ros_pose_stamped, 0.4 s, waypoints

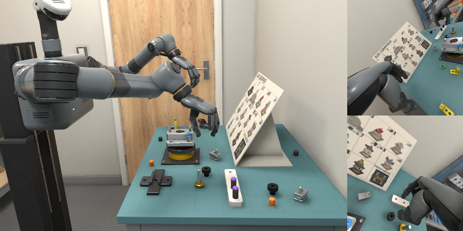R 601 -165 145, 3 0 -100, 98 -21 3, 16, tips 16 24 123, 26 69 125, 6 44 75, -13 41 67. L 515 291 222, 0 -1 -100, -91 43 0, 60, tips 17 -8 124, 27 -84 125, 6 -85 125, -16 -85 121. Base. Camera 595 -1046 467, -10 95 -28, 99 9 -6
right_pose: {position: {x: 0.6008, y: -0.1654, z: 0.1449}, orientation: {x: 0.779, y: 0.627, z: 0.013, w: 0.008}}
right_gripper: {position: 0.0165}
right_thumb: {thumb_x: 0.0164, thumb_y: 0.0235, thumb_z: 0.1233}
right_index: {index_x: 0.0255, index_y: 0.0693, index_z: 0.1249}
right_middle: {middle_x: 0.0056, middle_y: 0.0437, middle_z: 0.0746}
right_ring: {ring_x: -0.0131, ring_y: 0.0406, ring_z: 0.0666}
left_pose: {position: {x: 0.5154, y: 0.2911, z: 0.2216}, orientation: {x: 0.536, y: -0.844, z: 0.002, w: 0.002}}
left_gripper: {position: 0.0595}
left_thumb: {thumb_x: 0.0169, thumb_y: -0.0085, thumb_z: 0.1241}
left_index: {index_x: 0.0270, index_y: -0.0844, index_z: 0.1248}
left_middle: {middle_x: 0.0056, middle_y: -0.0846, middle_z: 0.1249}
left_ring: {ring_x: -0.0160, ring_y: -0.0847, ring_z: 0.1209}
base: {forward: 0.0000, left: 0.0000, turn_left: 0.000}

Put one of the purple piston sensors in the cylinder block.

right_pose: {position: {x: 0.6707, y: -0.2828, z: 0.1015}, orientation: {x: 0.793, y: 0.609, z: 0.001, w: 0.000}}
right_gripper: {position: 0.0166}
right_thumb: {thumb_x: 0.0165, thumb_y: 0.0233, thumb_z: 0.1232}
right_index: {index_x: 0.0249, index_y: 0.0686, index_z: 0.1248}
right_middle: {middle_x: 0.0056, middle_y: 0.0437, middle_z: 0.0742}
right_ring: {ring_x: -0.0132, ring_y: 0.0406, ring_z: 0.0662}
left_pose: {position: {x: 0.5153, y: 0.2913, z: 0.2214}, orientation: {x: 0.536, y: -0.844, z: 0.002, w: 0.002}}
left_gripper: {position: 0.0591}
left_thumb: {thumb_x: 0.0168, thumb_y: -0.0088, thumb_z: 0.1241}
left_index: {index_x: 0.0275, index_y: -0.0852, index_z: 0.1248}
left_middle: {middle_x: 0.0056, middle_y: -0.0853, middle_z: 0.1249}
left_ring: {ring_x: -0.0165, ring_y: -0.0851, ring_z: 0.1209}
